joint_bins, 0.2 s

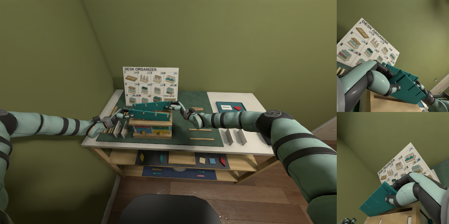R joints 75 34 -103 73 -75 -43 -84, 582 31 1006, 1 100 0, 100 -1 0, 1, tips 13 32 104, 19 46 105, 3 46 105. L joints 74 66 -118 87 -90 -65 -59, 511 208 1007, 0 -100 0, -100 0 1, 1, tips 12 -31 104, 17 -45 105, 3 -46 105. Torso joints 314. Base. Camera 108 4 1444, 69 3 -72, 4 -100 0

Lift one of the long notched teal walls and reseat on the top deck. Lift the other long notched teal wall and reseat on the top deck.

128 128 128 129 128 128 128 0 128 128 128 128 128 128 128 128 128 125 129 133 128 123 131 128 0 128 128 128 128 128 128 128 129 127 128 128 128 128
